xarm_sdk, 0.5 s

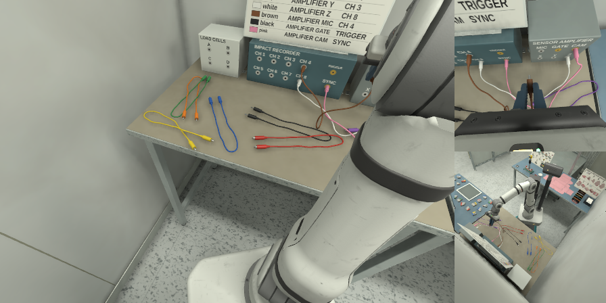R 462 -353 165, 44 -25 -86, -50 -87 0, 11. Base. Head -10 49. Camera 0 136 475, 64 -11 -76, -17 -98 0
arm.set_servo_cartesian([461.7, -353.0, 165.3, -179.7, -30.3, -30.0])
arm.set_gripper_position(84)
base.move(0.0, 0.0, 0.0)
head.move(-10.0, 49.2)

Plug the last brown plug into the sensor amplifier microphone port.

arm.set_servo_cartesian([496.4, -410.6, 107.2, -180.3, -30.5, -31.7])
arm.set_gripper_position(0)
base.move(-0.2, 0.0, 0.0)
